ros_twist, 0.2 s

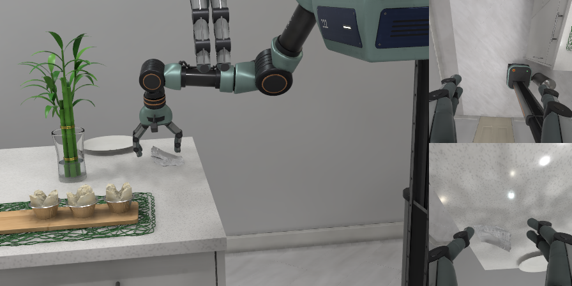R 472 -543 981, -1 -33 -94, 100 -4 1, 91, tips 0 -54 146, 12 53 147, -12 53 146. L 411 361 1340, 0 0 -100, 0 -100 0, 126, tips 0 75 145, 12 -74 147, -12 -74 147. Camera 485 1097 1415, -10 -96 -25, -99 12 -4

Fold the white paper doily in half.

right_twist: {linear: {x: 0.004, y: 0.000, z: 0.004}, angular: {x: -0.01, y: 0.01, z: -0.03}}
right_gripper: {position: 0.092}
right_thumb: {thumb_x: 0.000, thumb_y: 0.000, thumb_z: 0.000}
right_index: {index_x: 0.000, index_y: 0.000, index_z: 0.000}
right_middle: {middle_x: 0.000, middle_y: 0.000, middle_z: 0.000}
left_twist: {linear: {x: 0.000, y: 0.000, z: 0.000}, angular: {x: 0.00, y: 0.00, z: 0.00}}
left_gripper: {position: 0.126}
left_thumb: {thumb_x: 0.000, thumb_y: 0.000, thumb_z: 0.000}
left_index: {index_x: 0.000, index_y: 0.000, index_z: 0.000}
left_middle: {middle_x: 0.000, middle_y: 0.000, middle_z: 0.000}
